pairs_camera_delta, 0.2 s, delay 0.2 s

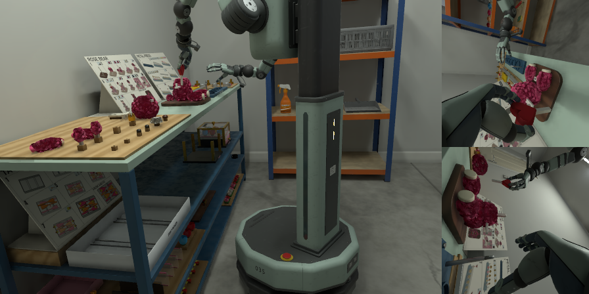R -43 -397 1806, -87 36 34, -48 -44 -76, 81, tips 13 -11 103, 18 89 104, 3 89 105, -11 90 102. L -177 -367 1482, -39 83 39, -30 29 -91, 48, tips 13 -9 105, 20 -67 105, 5 -73 105, -8 -36 47. Base. Camera 1026, -7 -96 -28

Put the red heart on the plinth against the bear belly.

R: position x=+0 y=+0 z=+0 thumb thumb_x=+0 thumb_y=+0 thumb_z=+0 index index_x=+0 index_y=+0 index_z=+0 middle middle_x=+0 middle_y=+0 middle_z=+0 ring ring_x=+0 ring_y=+0 ring_z=+0 | L: position x=+34 y=-11 z=+80 rotation rx=-0.1 ry=+0.4 rz=+0.2 grip=-15 thumb thumb_x=+1 thumb_y=-18 thumb_z=-2 index index_x=-1 index_y=+5 index_z=+0 middle middle_x=+0 middle_y=+12 middle_z=-2 ring ring_x=+0 ring_y=+0 ring_z=+0 | base forward=+0 left=+0 turn_left=+0.0
